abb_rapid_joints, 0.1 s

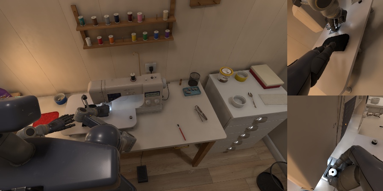R joints 13 29 -64 94 -23 -108 135, 508 -112 833, 56 9 -82, 13 -99 -2, 7, tips 16 31 124, 15 62 125, 7 45 64, -10 42 58, -22 41 52. L joints 34 -11 -25 128 30 -87 -49, 363 124 842, 15 -7 -99, -70 70 -15, 29, tips 56 -104 74, 27 -144 97, 4 -153 101, -18 -145 98, -40 -123 85. Torso joints 543. Base. Camera -173 -343 1749, 64 -5 -77, -12 -99 -4
T_ROB_R: MoveAbsJ [13.3,29.3,-64.3,94.3,-23.2,-108.4,134.6], vmax, fine, tool0;
T_ROB_R: g_MoveTo 7.2;
T_ROB_R: Set_thumb [15.6,31.1,124.0];
T_ROB_R: Set_index [15.3,61.6,125.4];
T_ROB_R: Set_middle [6.5,45.0,64.0];
T_ROB_R: Set_ring [-10.4,42.4,57.7];
T_ROB_R: Set_little [-21.6,40.9,51.9];
T_ROB_L: MoveAbsJ [34.1,-11.2,-25.4,128.1,29.8,-86.7,-49.3], vmax, fine, tool0;
T_ROB_L: g_MoveTo 29.4;
T_ROB_L: Set_thumb [55.7,-104.0,74.2];
T_ROB_L: Set_index [26.7,-143.7,97.0];
T_ROB_L: Set_middle [4.4,-153.2,101.5];
T_ROB_L: Set_ring [-17.5,-145.0,97.6];
T_ROB_L: Set_little [-39.7,-122.6,85.2];
Set_torso [542.8];
Set_base [0.0,0.0,0.0];

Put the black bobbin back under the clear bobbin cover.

T_ROB_R: MoveAbsJ [13.1,29.3,-64.2,94.1,-23.1,-108.3,134.8], vmax, fine, tool0;
T_ROB_R: g_MoveTo 0.0;
T_ROB_R: Set_thumb [16.1,33.1,124.0];
T_ROB_R: Set_index [15.9,59.1,124.9];
T_ROB_R: Set_middle [6.5,45.0,63.9];
T_ROB_R: Set_ring [-10.6,42.6,57.6];
T_ROB_R: Set_little [-21.3,40.9,51.8];
T_ROB_L: g_MoveTo 29.2;
T_ROB_L: Set_thumb [55.8,-104.2,74.3];
T_ROB_L: Set_index [26.9,-143.2,97.6];
T_ROB_L: Set_middle [4.4,-153.2,101.4];
T_ROB_L: Set_ring [-17.7,-144.6,97.9];
T_ROB_L: Set_little [-39.7,-122.5,85.3];
